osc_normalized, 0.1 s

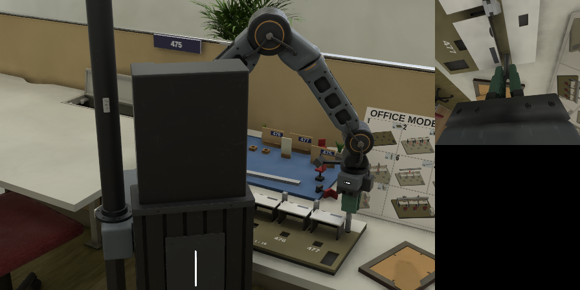R -40 -423 94, 0 0 -100, 76 -65 0, 11. Base. Camera -1267 136 812, 91 -16 -39, -17 -99 0

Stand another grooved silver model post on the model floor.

[0.000, -0.001, -0.010, 0.000, 0.000, 0.000, 1.00, 0.000, 0.000, 0.000]
